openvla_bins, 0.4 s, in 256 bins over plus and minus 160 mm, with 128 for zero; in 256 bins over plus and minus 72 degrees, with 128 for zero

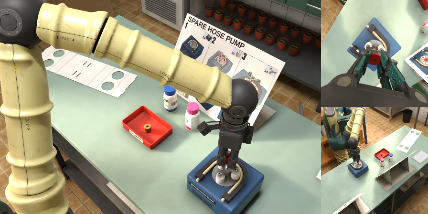R 184 135 909, 5 67 74, 31 -72 63, 26. Camera 956, -5 -67 -74

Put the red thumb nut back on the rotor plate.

130 135 133 128 127 127 40
